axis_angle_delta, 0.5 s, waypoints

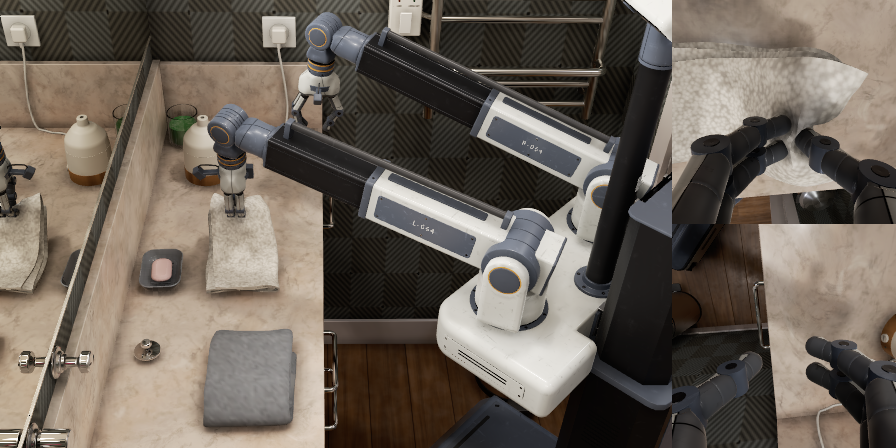R 692 55 193, 8 3 -100, 70 71 8, 34, tips 0 -26 146, 12 25 147, -12 25 147. L 651 336 121, 11 -11 -99, 70 -69 16, 3, tips 0 17 145, 12 -3 145, -12 -3 146. Camera -540 1280 1308, 53 -56 -63, -72 -70 1

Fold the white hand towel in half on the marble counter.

right position: 0.0 0.0 0.0; gripper: 3.4; thumb: 0.0 0.0 0.0; index: 0.0 0.0 0.0; middle: 0.0 0.0 0.0
left position: 0.2 -0.1 -0.2; rotation: -0.48 -0.87 0.06 0.5; gripper: 0.0; thumb: 0.0 -3.1 -1.8; index: 0.0 2.2 -1.3; middle: 0.0 2.4 -1.4
